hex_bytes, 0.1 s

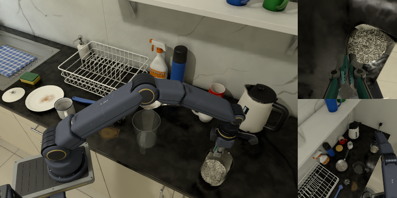R 267 736 434, 0 100 1, -20 1 -98, 5. Camera 1700, 0 72 70, 100 -1 0

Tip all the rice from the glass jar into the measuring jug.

7D77EA7397FC7FF7E8FF8
